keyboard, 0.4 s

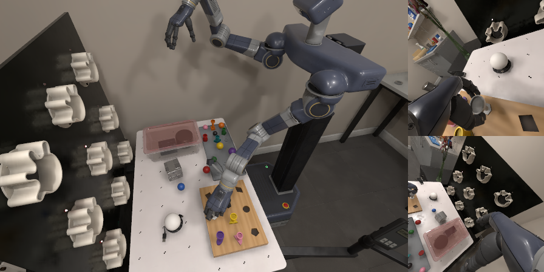R -100 310 897, 0 100 0, -75 0 -66, 96, tips 15 -12 123, 21 106 124, 4 106 125, -13 107 122, -28 104 102. L 16 797 362, -4 100 -1, 60 3 80, 40, tips 15 -18 124, 24 -73 126, 6 -75 125, -10 -41 62, -21 -40 55. Base. Camera 881, -2 70 71, 100 3 0

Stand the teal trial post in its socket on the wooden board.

L> r14 w4 z13 thumb 0 6 0 index 0 -9 0 middle 0 -6 0 ring 0 0 1 little -1 0 1
